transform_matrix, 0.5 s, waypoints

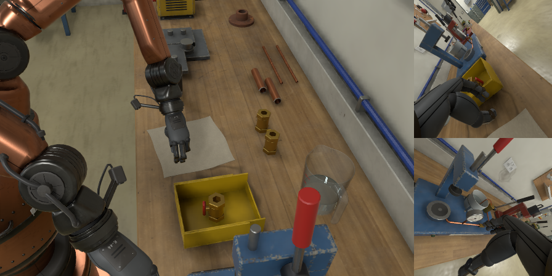R 613 3 277, 0 0 -100, 100 0 0, 81, tips 13 -10 103, 18 89 104, 3 90 105, -11 90 102. L 364 371 103, 0 -1 -100, -87 50 -1, 25, tips 13 -21 104, 20 -58 105, 6 -58 104, -8 -34 55. Camera 844 -148 827, -43 59 -69, 80 59 1
right matrix: -0.001 1.000 -0.001 0.613 1.000 0.001 0.000 0.003 0.000 -0.001 -1.000 0.277; gripper: 0.081; thumb: 0.013 -0.010 0.103; index: 0.018 0.089 0.104; middle: 0.003 0.090 0.105; ring: -0.011 0.090 0.102
left matrix: -0.500 -0.866 0.000 0.364 -0.866 0.500 -0.011 0.371 0.009 -0.005 -1.000 0.103; gripper: 0.025; thumb: 0.013 -0.021 0.104; index: 0.020 -0.058 0.105; middle: 0.006 -0.058 0.104; ring: -0.008 -0.034 0.055

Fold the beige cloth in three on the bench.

right matrix: -0.001 1.000 0.000 0.613 1.000 0.001 0.000 0.003 0.000 0.000 -1.000 0.277
left matrix: -0.548 -0.837 0.001 0.322 -0.836 0.548 -0.009 0.381 0.007 -0.006 -1.000 0.060; gripper: 0.029; thumb: 0.013 -0.019 0.104; index: 0.020 -0.060 0.105; middle: 0.006 -0.060 0.105
